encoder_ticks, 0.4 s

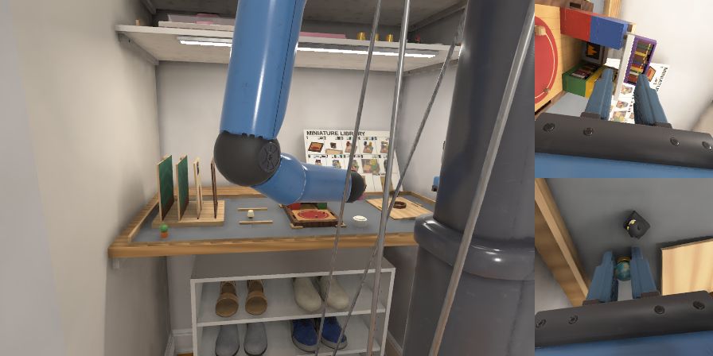R joints 30 1 92 0 -93 -29, 395 -400 21, 0 0 -100, 2 100 0, 20. L joints -54 -20 98 -84 -55 7, 425 48 126, 98 3 -20, 20 3 98, 29. Torso joints 841. Base. Camera -384 322 328, 96 -15 -22, -15 -99 2
2394,2063,3095,2047,988,1715,20,1433,1821,3168,1096,1427,2132,29,841,0,0,2048

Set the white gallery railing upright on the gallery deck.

2394,2063,3095,2047,988,1715,17,1443,1818,3146,1043,1459,2157,32,841,0,0,2048
